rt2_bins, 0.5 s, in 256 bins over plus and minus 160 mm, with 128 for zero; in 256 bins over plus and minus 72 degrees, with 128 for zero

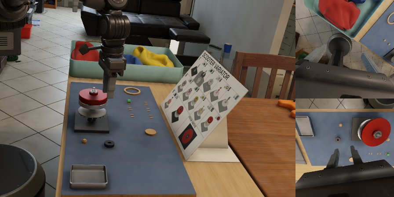R 281 -682 188, 0 -1 -100, 15 99 -1, 36. L 386 -28 324, 0 0 -100, 0 -100 0, 110. Base. Camera -190 -1580 623, 52 75 -40, 85 -52 13

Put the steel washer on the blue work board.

0 130 191 132 128 128 118 172 128 128 128 128 128 128 0 128 128 128
